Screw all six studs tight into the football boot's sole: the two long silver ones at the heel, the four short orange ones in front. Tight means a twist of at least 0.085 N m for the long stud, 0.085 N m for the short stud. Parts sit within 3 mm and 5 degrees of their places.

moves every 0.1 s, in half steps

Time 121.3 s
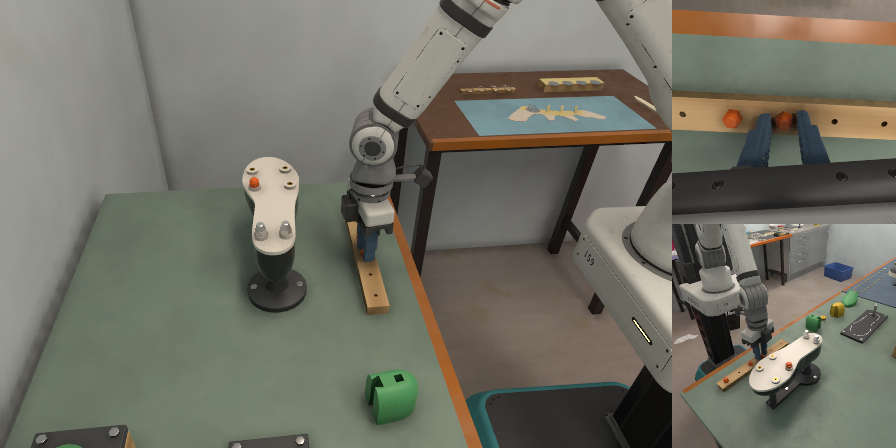C537 R515650425500600500526500403020e568514417

R500500500
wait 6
R500502500
hold
hold
R498486500
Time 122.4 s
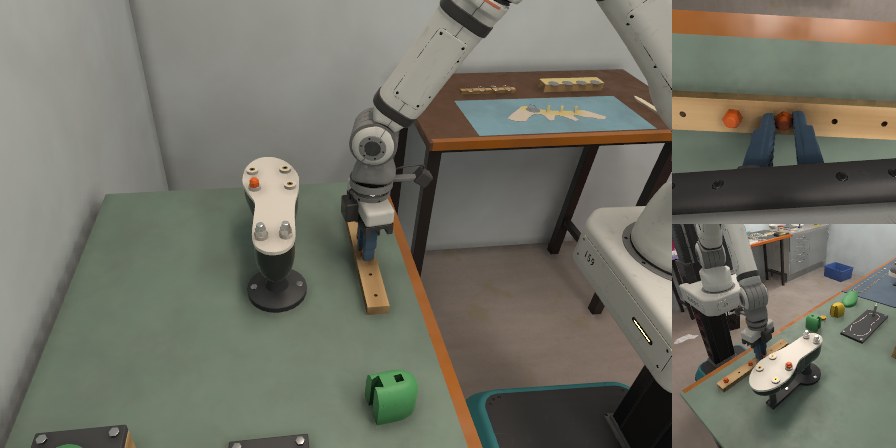C537 R515650425500600500526500403017e568514417

R496468501500496500500
R487444505500474500500
R477430507500448500500
R466422511500420500500
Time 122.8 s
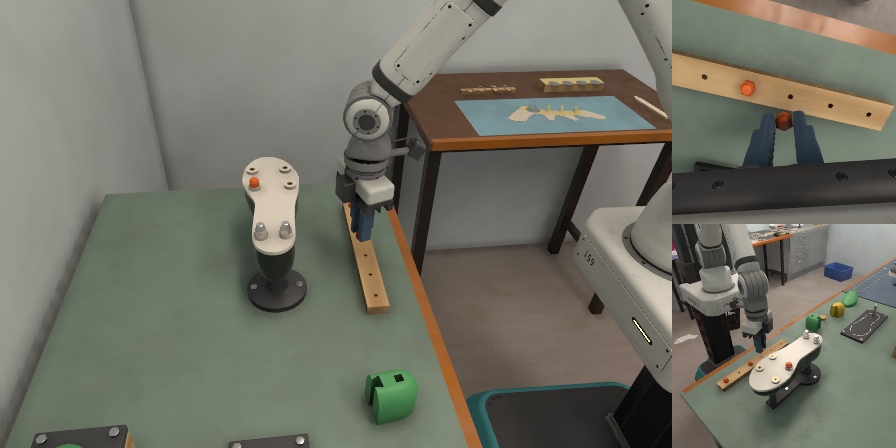C537 R511638426499600500549501413017e572510416

R462420512502402500500
R458420513502394500500
R454422514500394500500
R448426515500394498500
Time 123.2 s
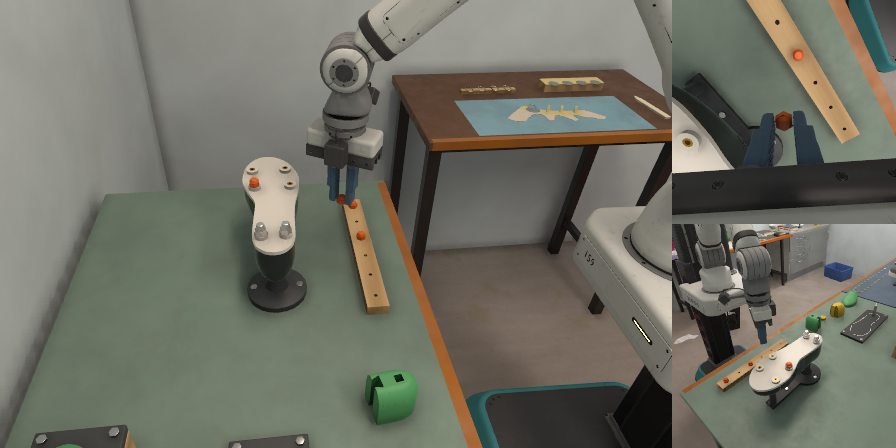C537 R502621429499600500596501471017e576506416

R444432518500392498500
R439442519500392500500
R433452520500392500500
R434472518500392500500
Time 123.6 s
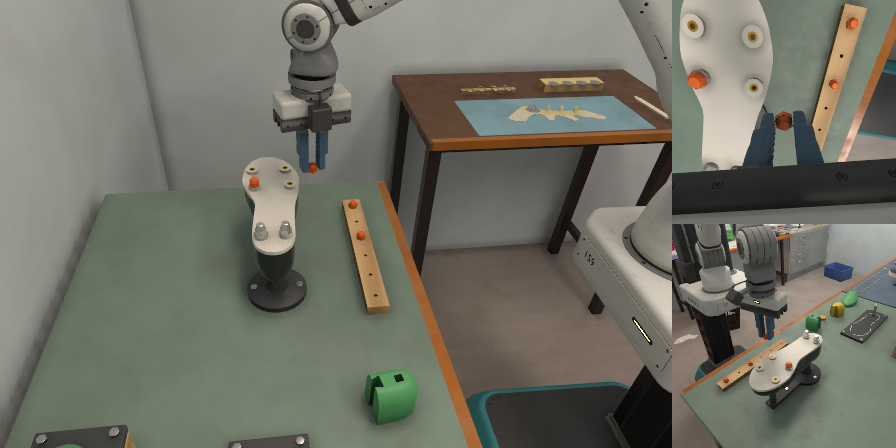C537 R489610433500600500589500546017e573509418

R442490516500396500500
R460504512500420500500
R475506507500448500500
R488506502500474502500
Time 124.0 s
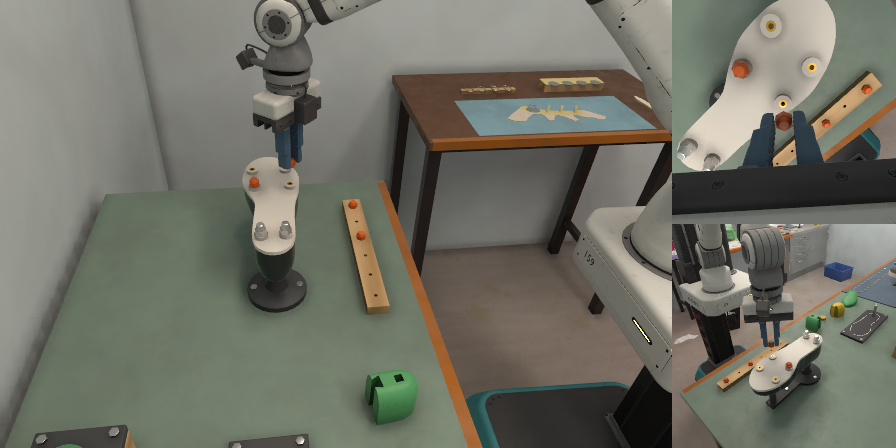C537 R481610435500600500555500584017e566516419

hold
hold
hold
R500514500
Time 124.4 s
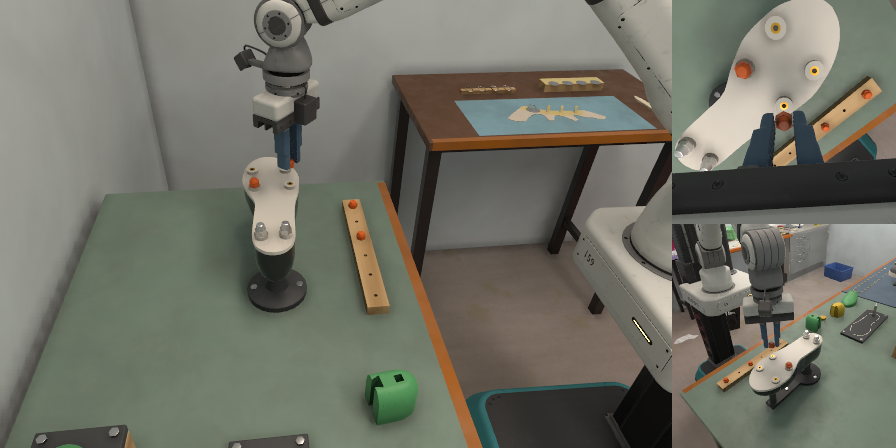C537 R481611435499600500554501584017e566516419

R500526500
R500532500
R500528500
R500520500
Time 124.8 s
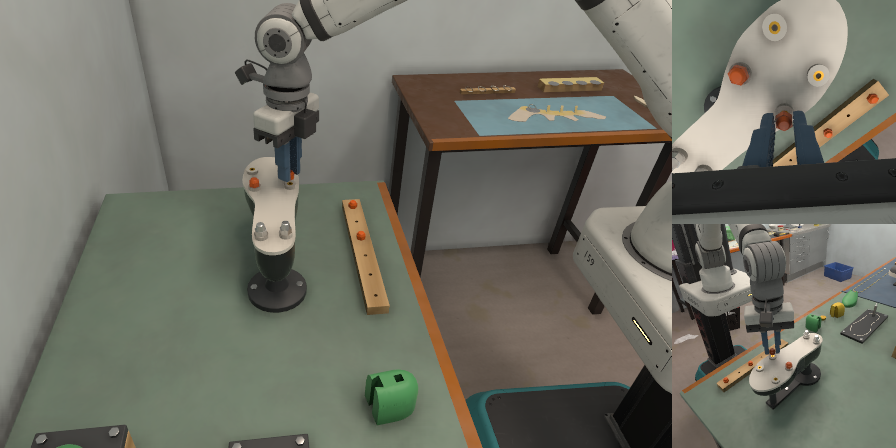C537 R481617435499600500554501584017e564518420

R500514500
R500508500
R502506500
hold
hold
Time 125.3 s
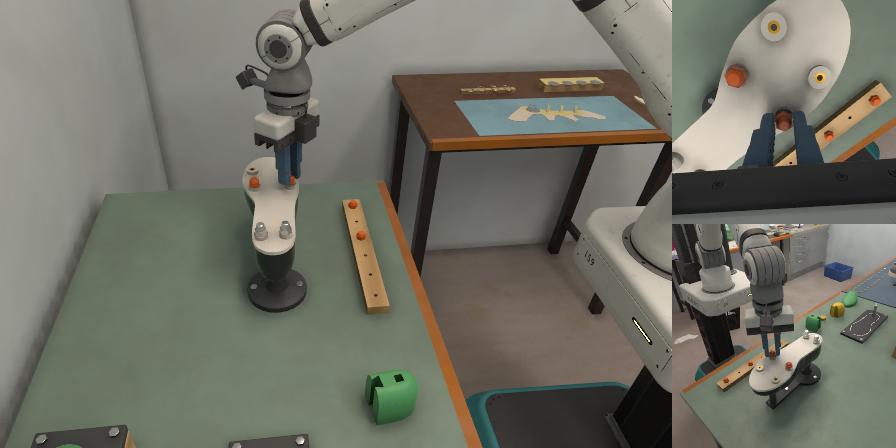C537 R481618435499600500554501584017e564518420

R500502500500548500500
R500502500500596500500
R500502500498620500500
R500502500500620500500
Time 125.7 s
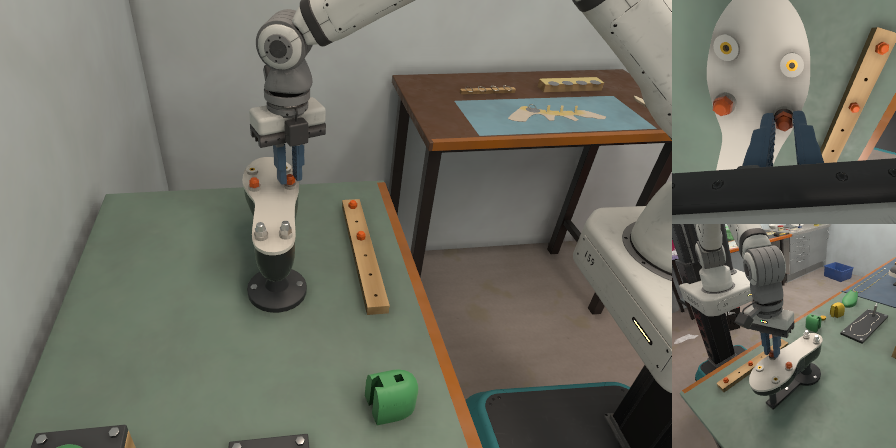C537 R481618435499600500594501535017e564518420

R500502500500620500500
R500502500500620502500
R500502500500622502500
R500502500500622500500
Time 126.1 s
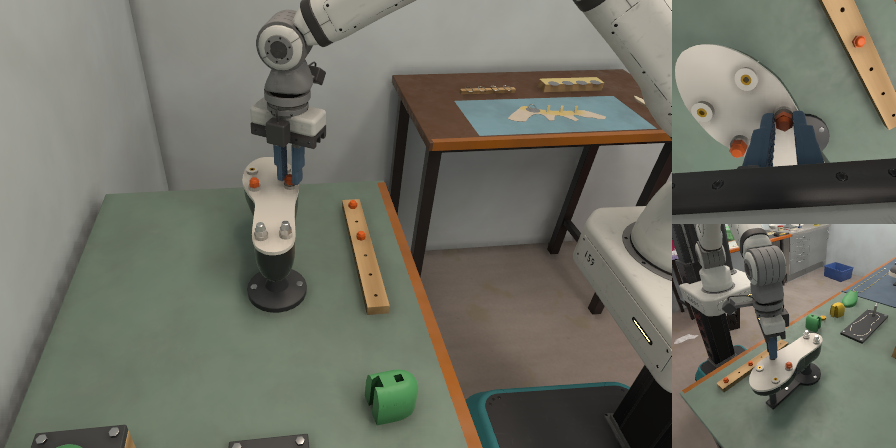C537 R481618435499600501587501451017e564518420

R500502500500620500500
R500502500500620502500
R500502500500620502500
R500502500500620500500
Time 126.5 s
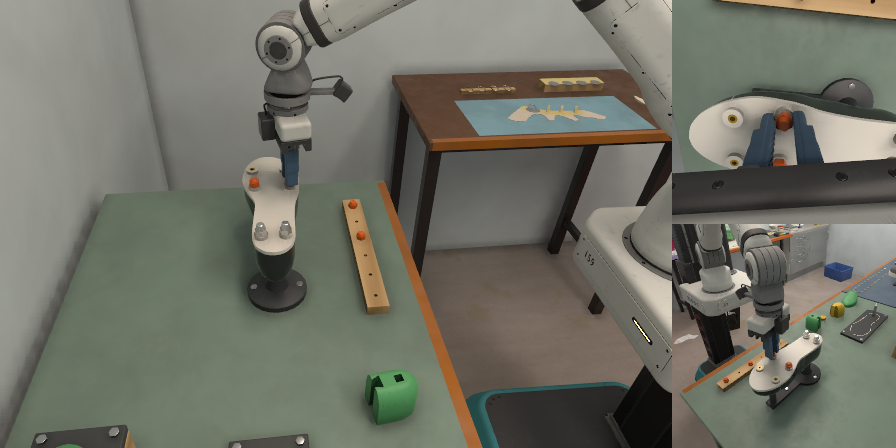C537 R481618435500600501520501402017e564518419

R500502500500620500500
R500502500500622502500
R500502500500622502500
R500502500500620500500
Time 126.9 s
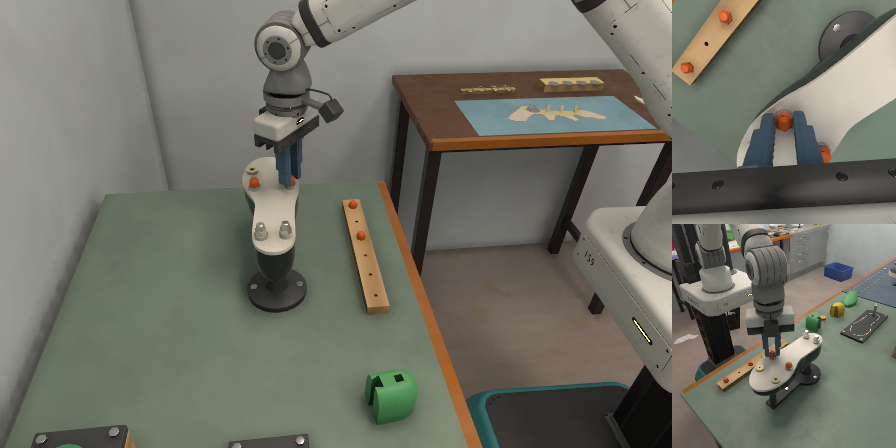C537 R481618435500600501438501421017e564518419

R500502500500620500500
R500502500500620502500
R500502500500620502500
R500502500500620500500
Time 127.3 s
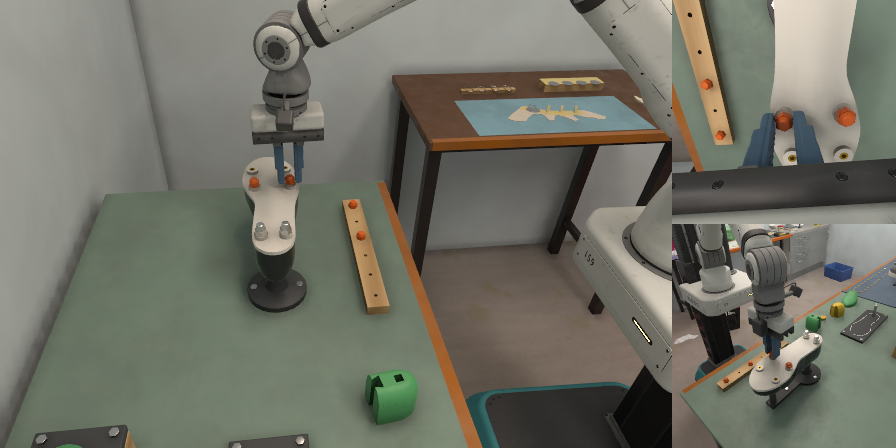C537 R481619435501600500400501496017e563519419

R500502500498620500500
R500502500500620502500
R500502500500620502500
R500502500500620502500
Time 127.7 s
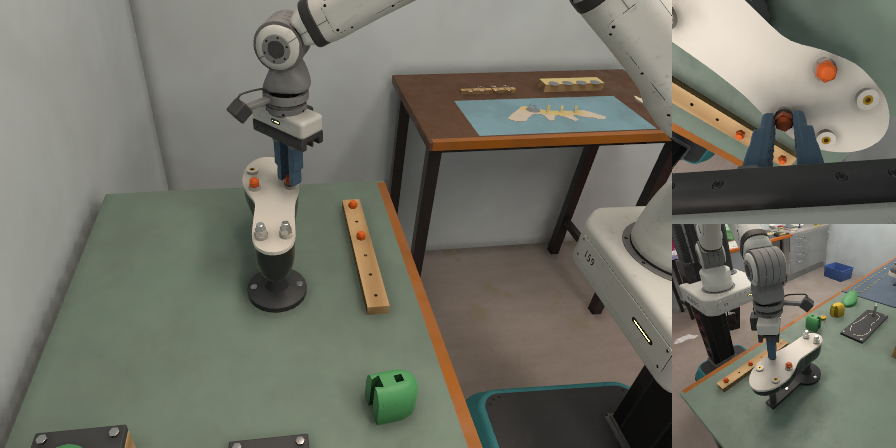C537 R481619435500600499432501573017e563519420

R500500500500620500500
R500500500500612500500
R500500500500574500500
hold
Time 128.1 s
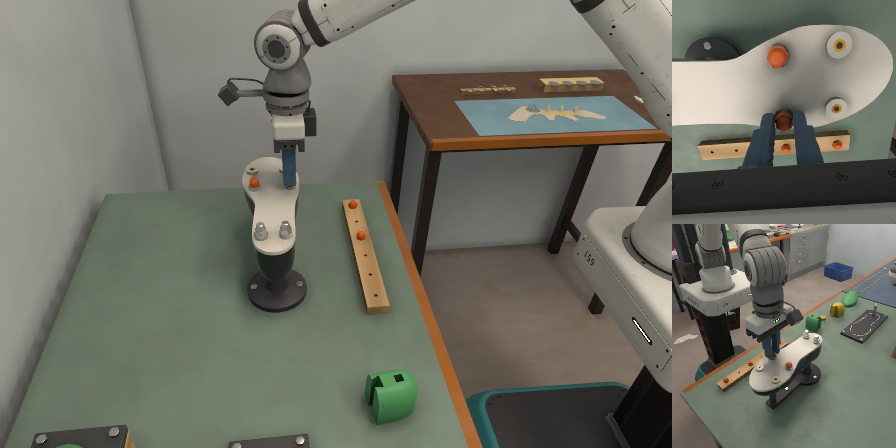C537 R481619435500600499489501599017e563519420

hold
hold
R500500500500500500515
R500500500500500500507
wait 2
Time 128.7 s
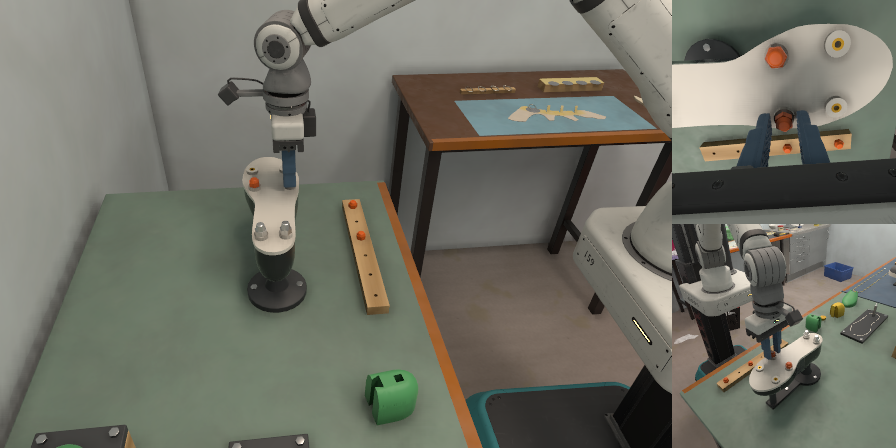C537 R481619435500600499490501599024e563519420

R500500500500474500500
R502500500500428500500
R502500500500392500500
R500500500500380500500
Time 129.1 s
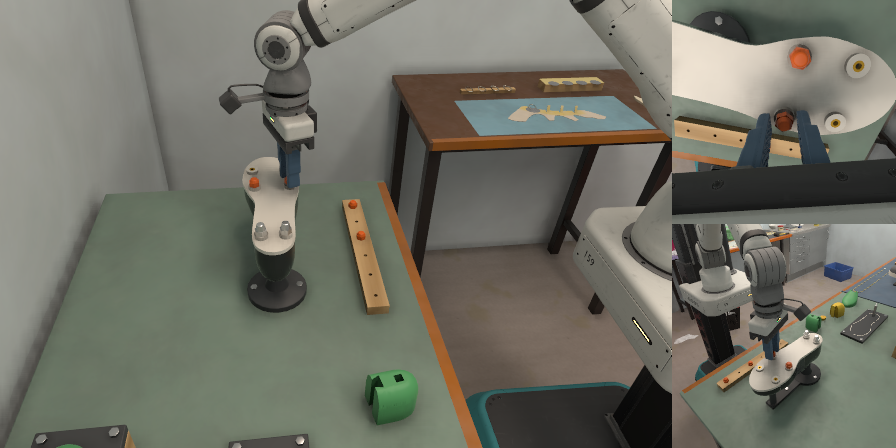C537 R481619435500600499448501586024e563519420

R500500500500378500500
R500500500500378498500
R502498500500378498500
R500498500500380500500
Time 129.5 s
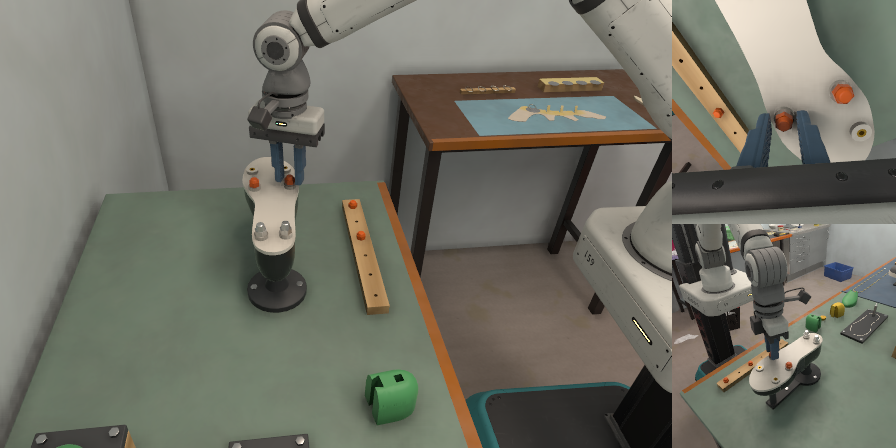C537 R481619435501600500401501515024e563519420

R500500500500380500500
R500500500500378500500
R500500500500378498500
R500498502500378498500
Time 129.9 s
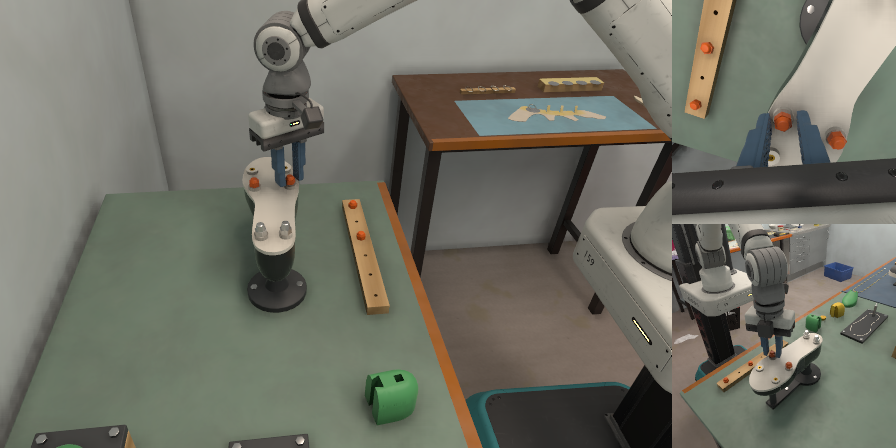C537 R481619435500600500424501434024e563519419

R500500500500378498500
R500500500500378500500
R500500500500378500500
R502498500500378500500
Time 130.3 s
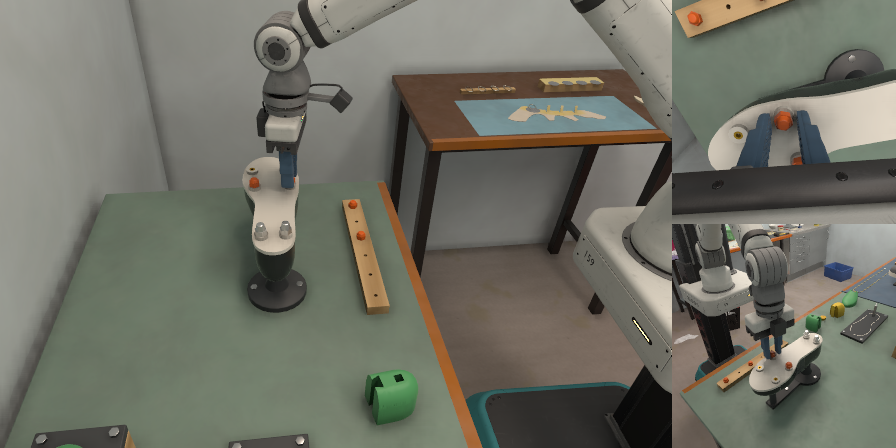C537 R481619435500600501502501400024e563519419

R500500500500380500500
R500500500500380500500
R500500500500378500500
R500498500500378500500
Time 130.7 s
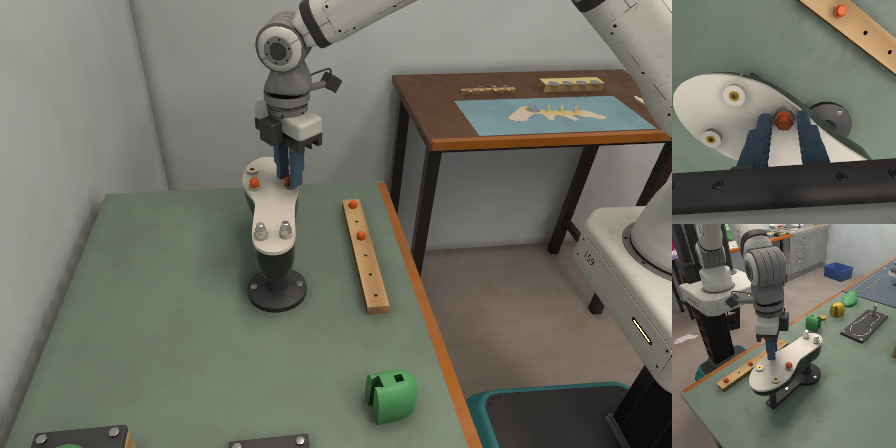C537 R481619435499600500578501437024e564518419

R500498500500378500500
R500500500500378500500
R500500500500378500500
R500500500502378500500
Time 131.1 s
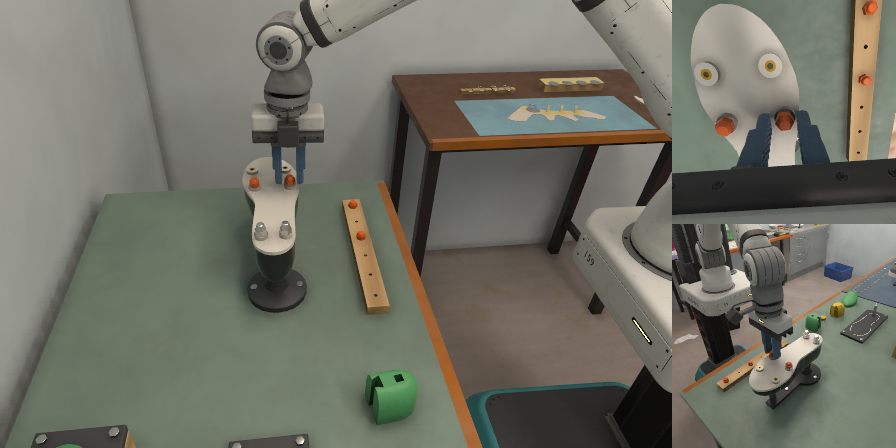C537 R481619435499600499598501519024e564518420

R500498500502404500476
R500500500500452500500
hold
hold
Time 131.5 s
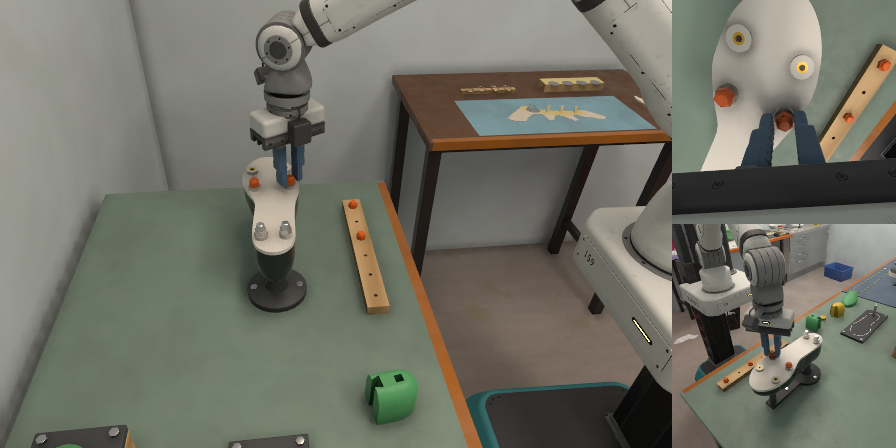C537 R481619435499600500581501559018e564518420

R500500498500500500500
hold
R500500498500526500500
R500500498500572500500
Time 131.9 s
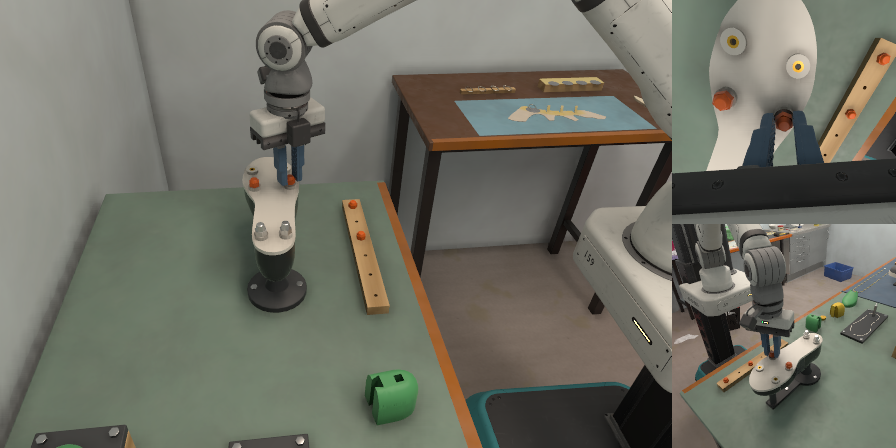C537 R481619435499600500588501548017e564518420

R500500500500608500500
R500500500500622502500
R500500500500622502500
R500500500500622502500
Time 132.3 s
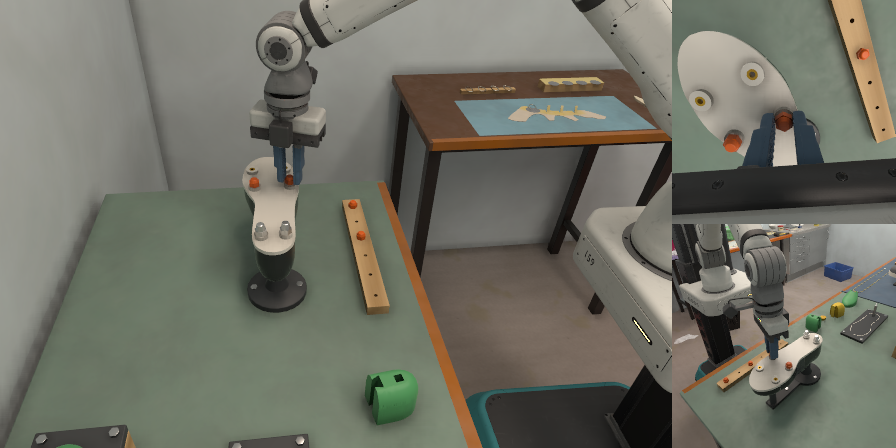C537 R481619435499600501594501466017e564518420

R500498500500622500500
R500498500500622502500
R500498500500622502500
R500498500500622502500
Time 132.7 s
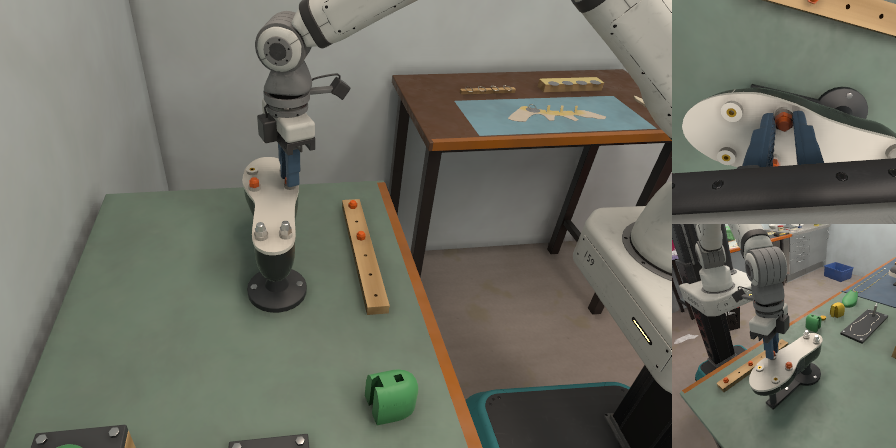C537 R481619435500600501533501406017e564518419

R500498500500620500500
R500498500500620500500
R500498500500622502500
R500498500500622502500
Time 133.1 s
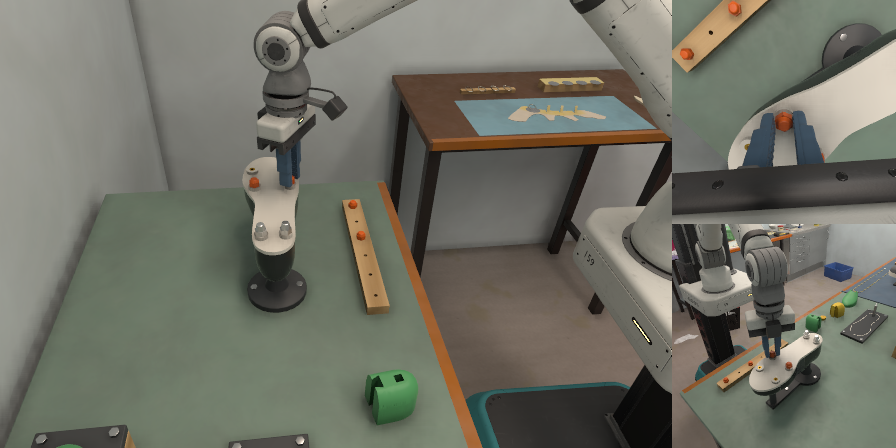C537 R481619435501600501450501414017e563519419

R500498500500622502500
R500498500500622500500
R500498500500622502500
R500498500500622502500
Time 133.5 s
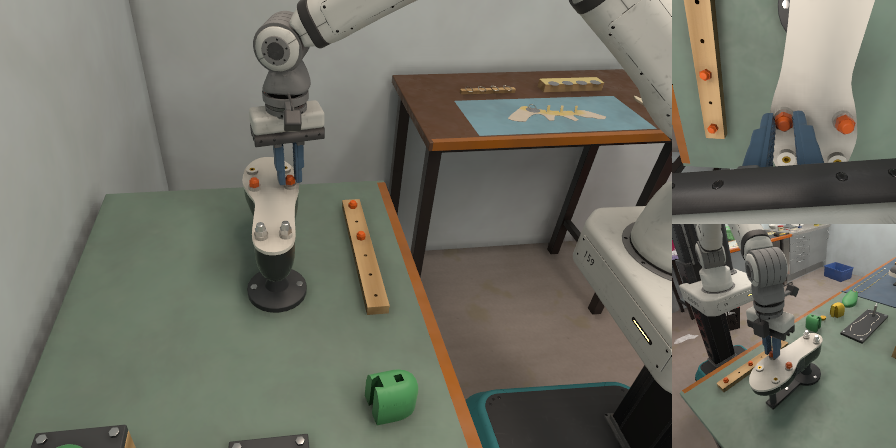C537 R481619435501600500401501483017e563519420

R500498500500622502500
R500498500500622500500
R500498500500622502500
R500498500500622502500
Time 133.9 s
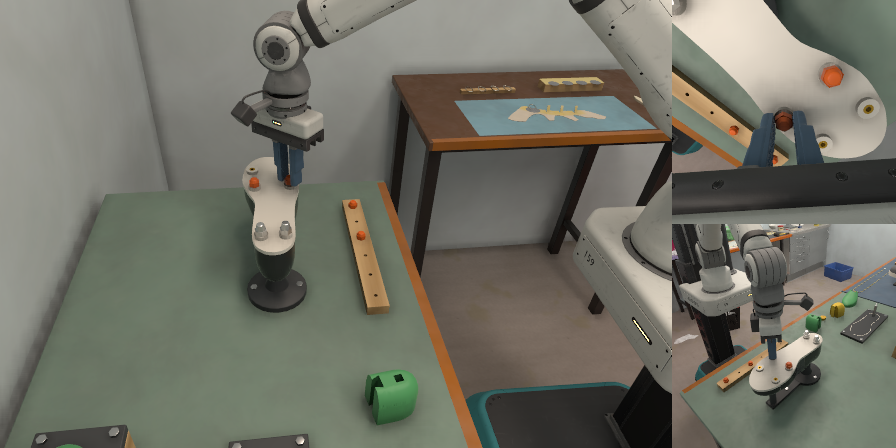C537 R481619435501600500424501565017e563519420

R500498500500620502500
R500498500500620500500
R500498500500596500500
R500498500500550500500
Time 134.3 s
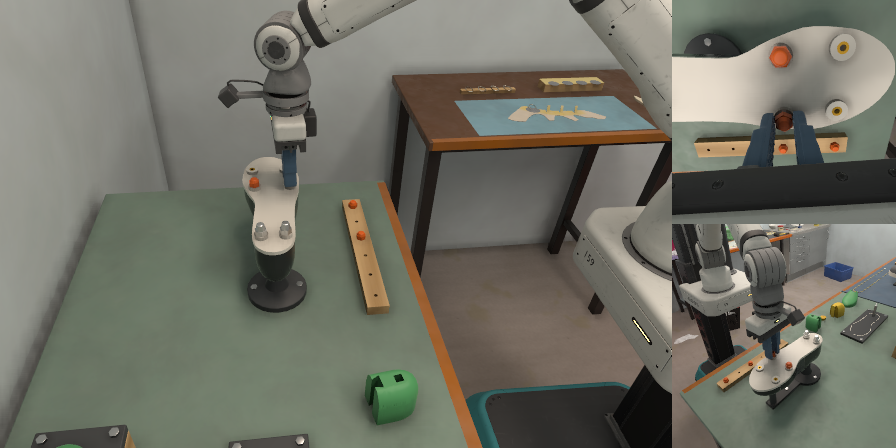C537 R481619435500600499488501599017e563519420

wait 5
R500496500
hold
hold
R500496500500500502514
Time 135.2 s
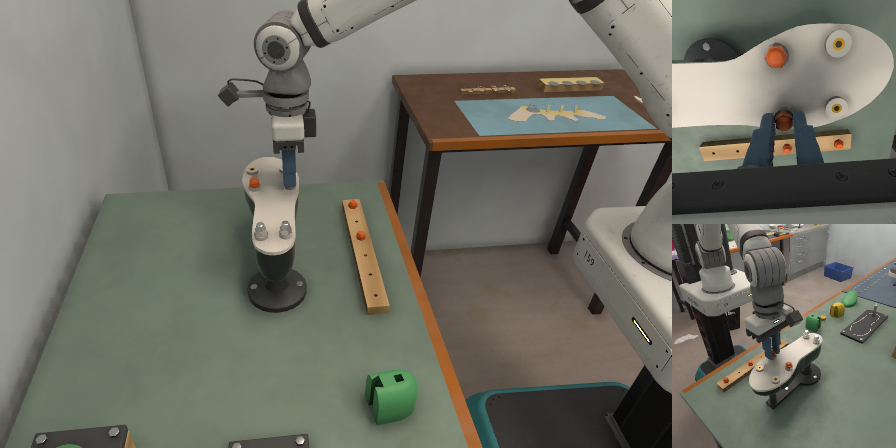C537 R481619435500600499489501599017e563519420

R500496500500500502507
hold
hold
R500500500500474498500
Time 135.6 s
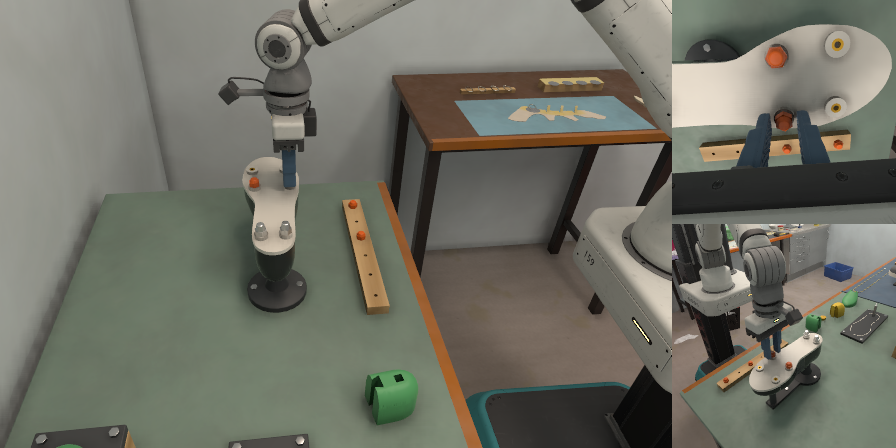C537 R481618435500600499488501599024e564518420

R502500500500428498500
R502500500500394500500
R502500500500380500500
R500500500500378500500
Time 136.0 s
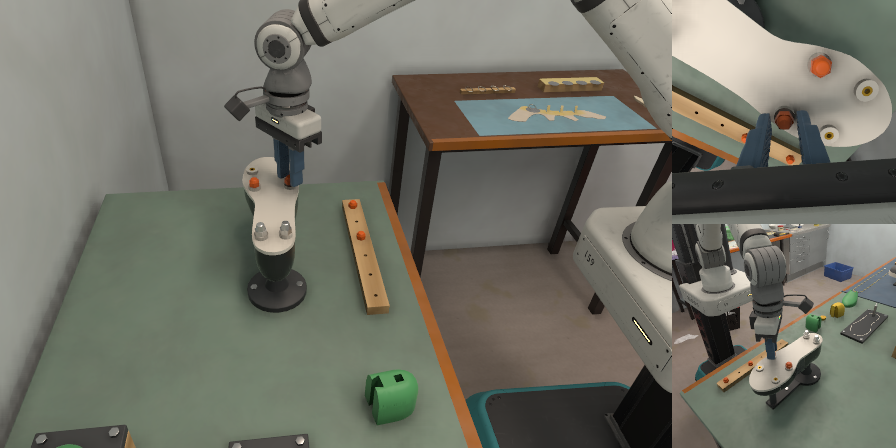C537 R481618435500600500423501564024e564518420

R500500500500378498500
R500500500500378498500
R500500500500378500500
R500500500500380500500
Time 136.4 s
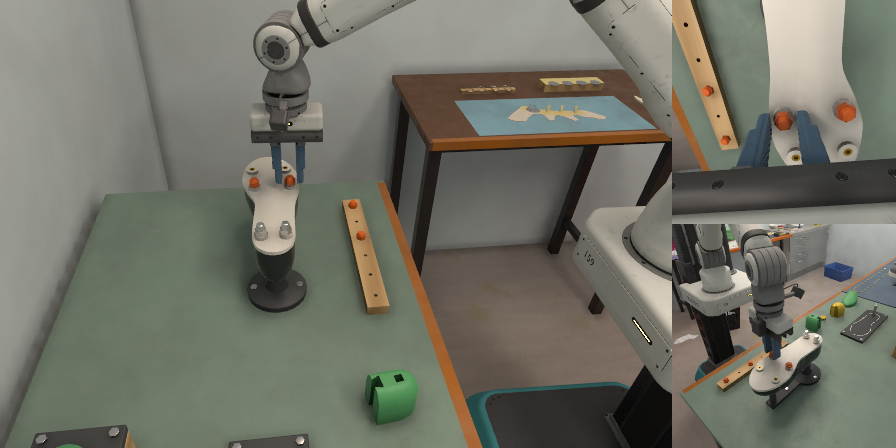C537 R481619435500600500401500483024e563519420

R500498500500380500500
R500498500500378498500
R500500500500378498500
R500500500500378500500
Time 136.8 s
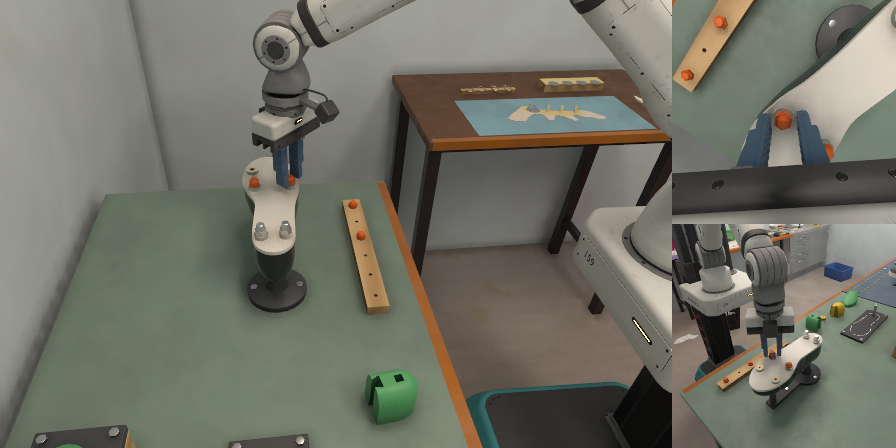C537 R481619435501600500450501414024e563519419

R500500500500378500500
R502498502500378500500
R500500500500378498500
R500500500500380500500
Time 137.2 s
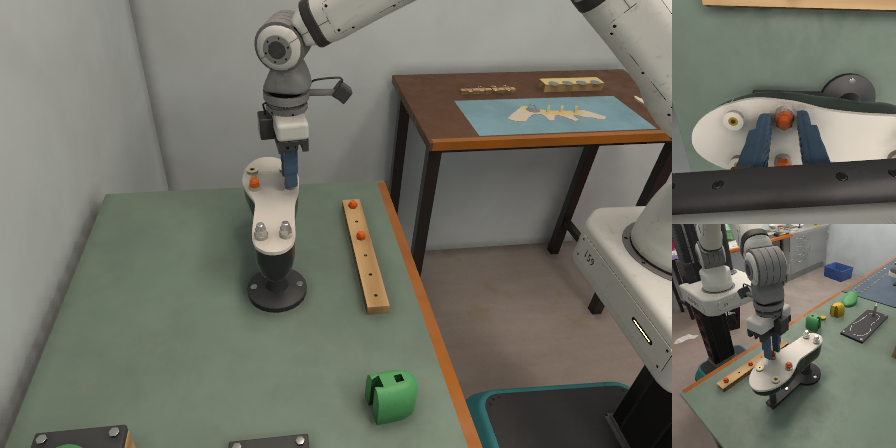C537 R481619435500600500534500406024e564518419

R500500500500380500500
R500500500500378500500
R500498500500378500500
R500500500500378500500
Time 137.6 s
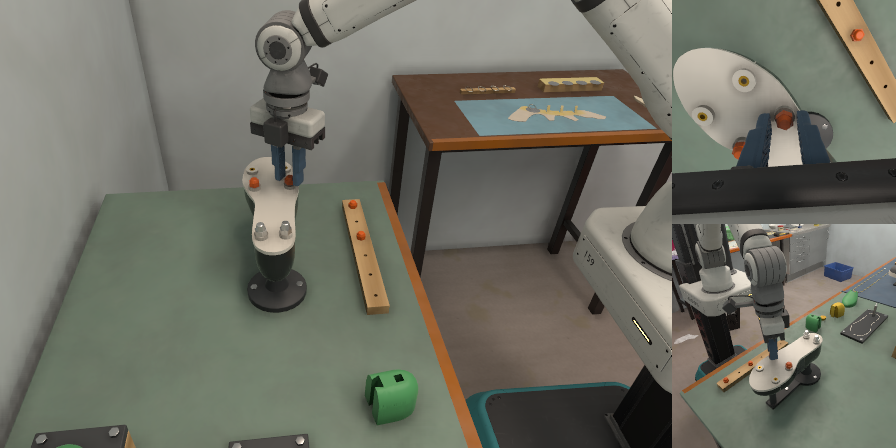C537 R481619435499600500594501465024e564518420

R500500500500378500500
R500500500500378500500
R500500500500378500500
R502498500500406500476
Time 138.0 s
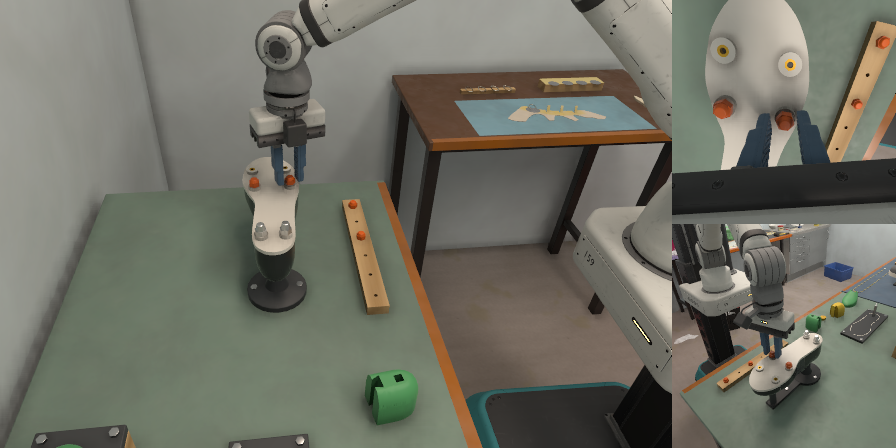C537 R481619435499600499587501549024e564518420

R502498500500452500500
R500500500500486500500
R500500500
hold
hold
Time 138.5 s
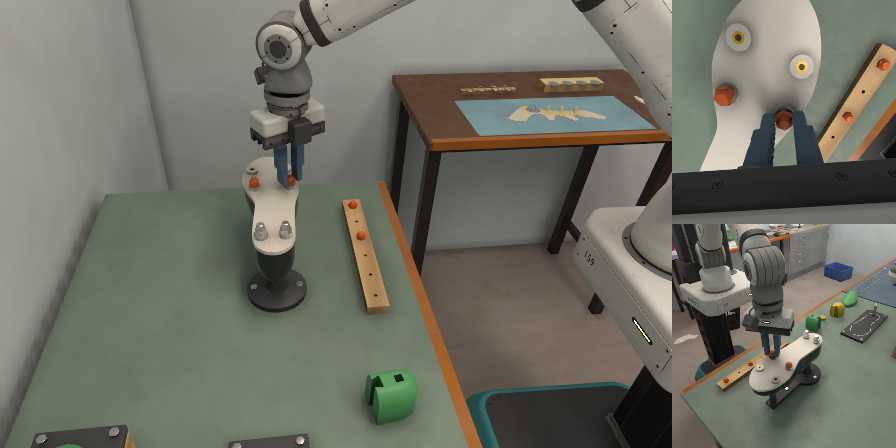C537 R481619435499600499581501559017e564518420

R498500500500526500500
R498500500500572500500
R498500500500608502500
R500500500502622502500
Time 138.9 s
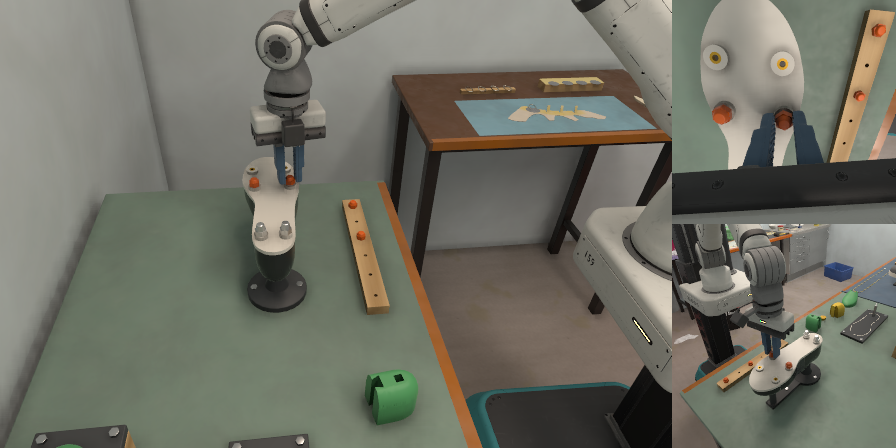C537 R481619435499600500598501520017e564518420

R500500500500622500500
R500500500500622500500
R500500500500622502500
R500500500500622502500
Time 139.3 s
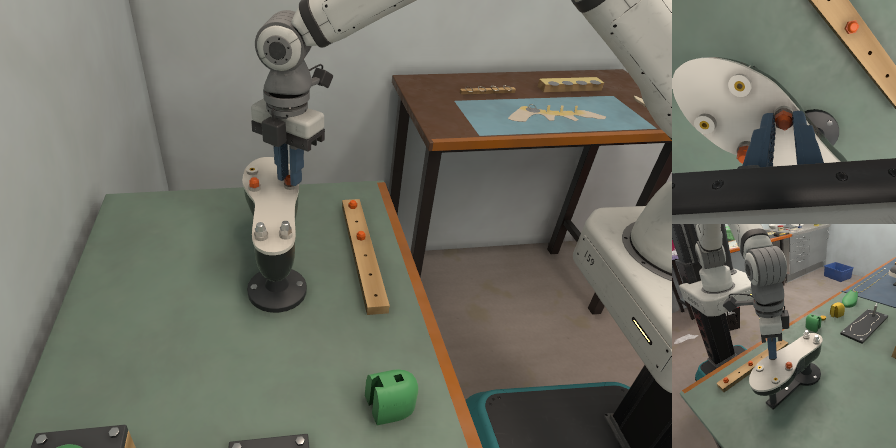C537 R481619435500600501578501437017e564518419

R500500500500622502500
R500500500500622500500
R500500500500620500500
R500500500500620500500
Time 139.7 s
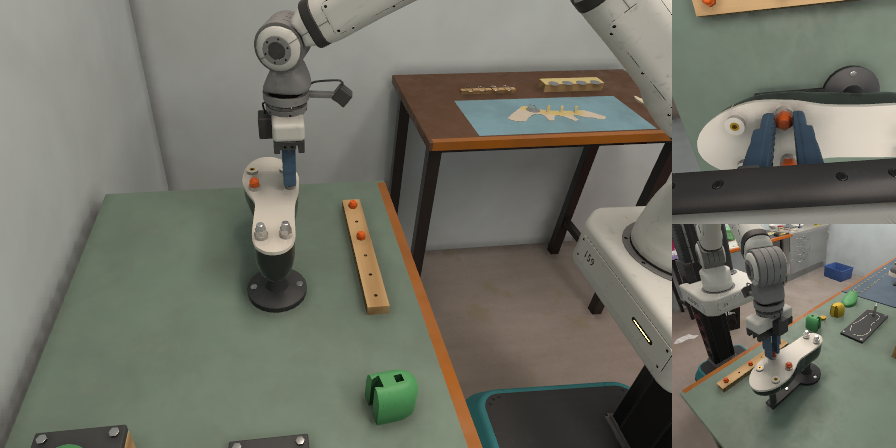C537 R481619435500600501502501400017e563519419

R500500500500622502500
R500500500500622502500
R500500500500622500500
R500500500500622500500
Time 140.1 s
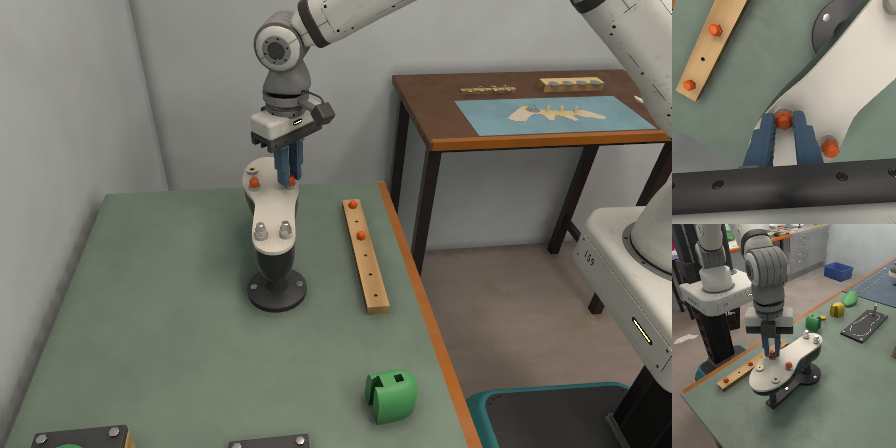C537 R481619435501600500425501434017e563519420

R500500500500622502500
R500500498500622502500
R500498498500622500500
R500498498500622500500
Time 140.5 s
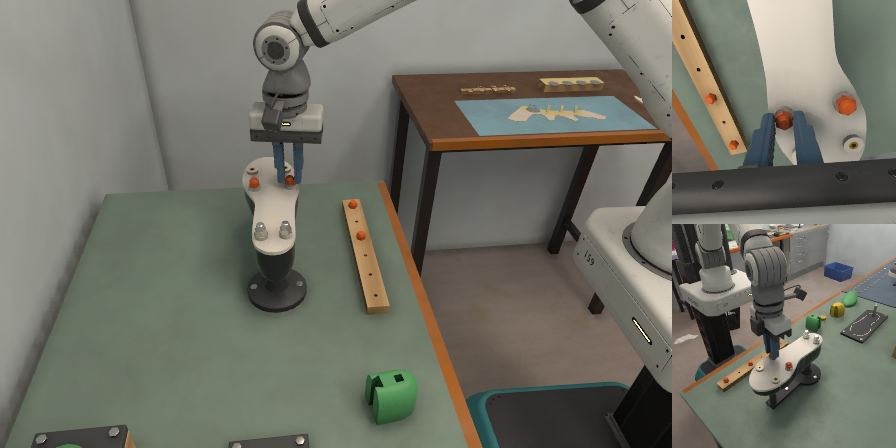C537 R481619435501600500401501516017e563519420

R500498498500622502500
R500498498500622502500
R500498498500620502500
R500498498500620502500
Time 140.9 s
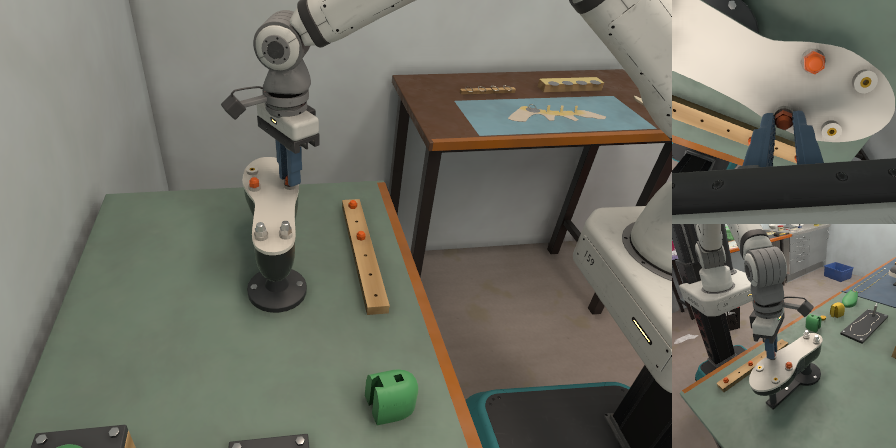C537 R481619435501600500448501586017e563519420

R500498498500596502500
R500498498500550502500
hold
hold
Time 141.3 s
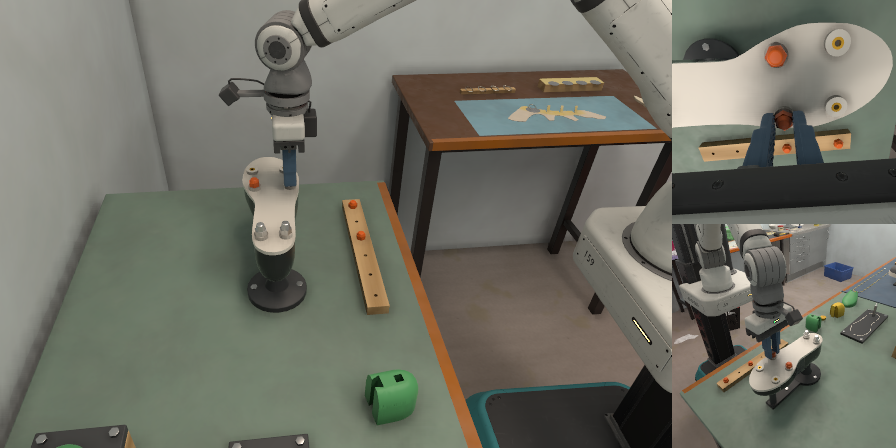C537 R481619435500600500490500599017e564518420

R500498498500500500514
R500498498500500500507
hold
hold
R500500500498492500500
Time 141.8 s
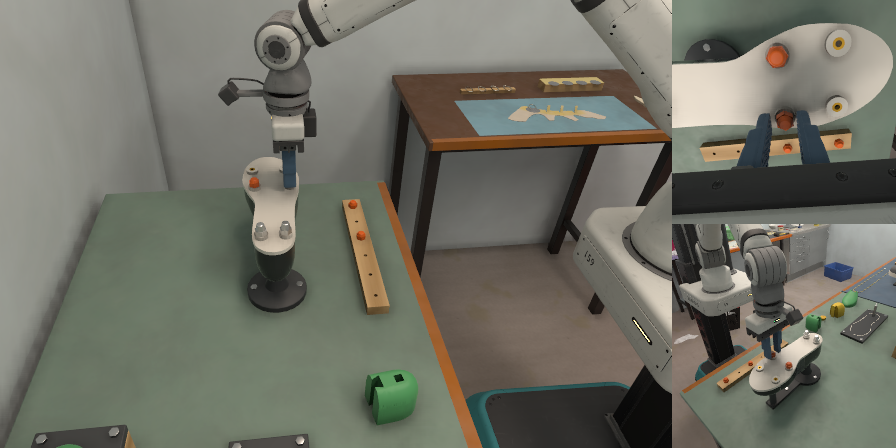C537 R481618435500600500490500599024e563518420

R500500502498452500500
R500500502500406500500
R500500500500382500500
R500500500500378498500
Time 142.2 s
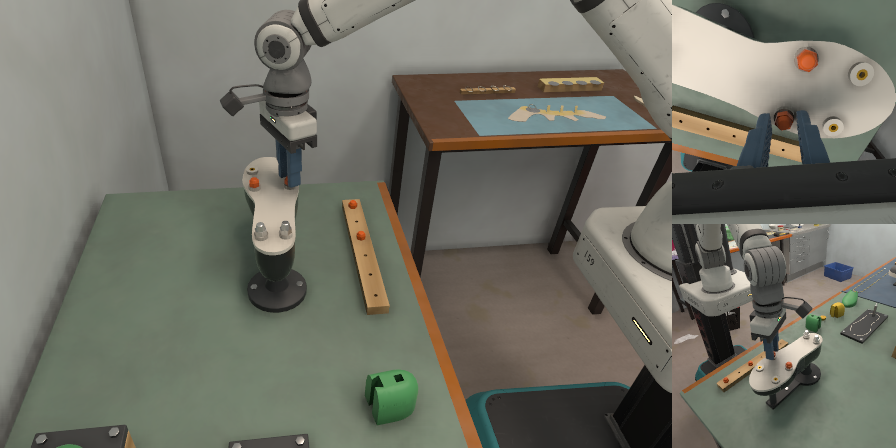C537 R481619435500600499439501579024e563519420

R500500500500378498500
R500500500500380500500
R502500500500380500500
R502498500500378500500
